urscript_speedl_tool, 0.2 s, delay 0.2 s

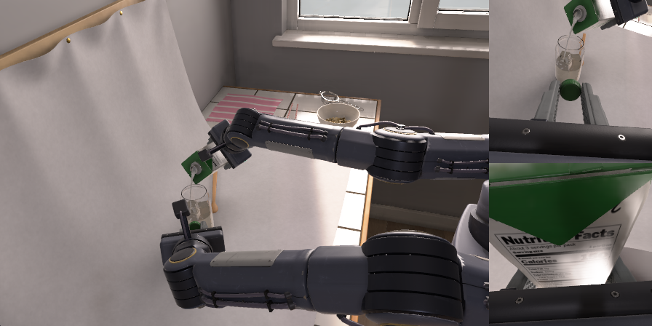R -100 606 887, -35 71 61, -55 -69 48, 67. L -134 579 581, -13 44 89, 99 0 14, 26. Camera 769, -3 58 81, 100 5 0

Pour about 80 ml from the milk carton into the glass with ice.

speedl(in_tool([-0.001, 0.001, -0.003, -0.01, -0.01, -0.01]), a=5) # right
rq_move(127) # right
speedl(in_tool([0.000, 0.000, 0.000, 0.00, 0.00, 0.00]), a=5) # left
rq_move(225) # left
